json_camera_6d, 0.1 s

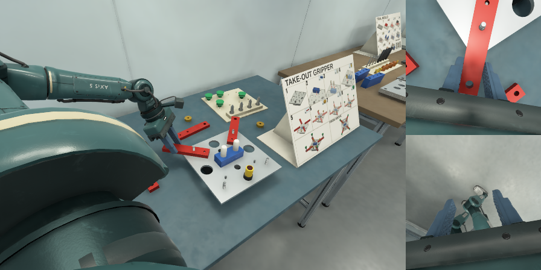R 485 419 56, 0 77 64, -5 64 -76, 60. L -90 35 651, 40 75 52, -21 63 -74, 31. Base. Head 50 40. Camera 524, 0 -77 -64
{"right": {"position": [0.485, 0.419, 0.056], "rotation": [0.999, 0.027, -0.038, -0.046, 0.643, -0.765], "gripper": 0.060}, "left": {"position": [-0.090, 0.035, 0.651], "rotation": [0.890, -0.190, -0.415, -0.212, 0.633, -0.745], "gripper": 0.031}, "base": [0.000, 0.000, 0.000], "head": [0.871, 0.699]}

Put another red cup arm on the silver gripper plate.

{"right": {"position": [0.485, 0.419, 0.056], "rotation": [0.999, 0.027, -0.038, -0.046, 0.643, -0.765], "gripper": 0.060}, "left": {"position": [-0.090, 0.035, 0.651], "rotation": [0.891, -0.189, -0.412, -0.212, 0.629, -0.748], "gripper": 0.000}, "base": [0.000, 0.000, 0.000], "head": [0.871, 0.698]}
